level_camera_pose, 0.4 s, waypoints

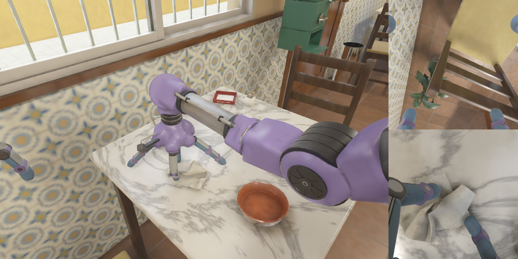R -72 553 572, 0 100 0, 0 0 100, 58, tips 0 -39 179, 146 0 157, 0 39 179, -146 0 157. L -441 329 301, -8 100 0, 94 7 35, 195, tips 0 110 179, 110 0 179, 0 -110 179, -110 0 179. Camera 1326, -2 58 81, 100 3 0
R482638393500600500500500600058t500500500i500500500m500500500r500500500 L390582325492600500594507535195t500500500i500500500m500500500r500500500

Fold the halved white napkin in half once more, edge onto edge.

R482640393500600500500500600059i499500500m500501500
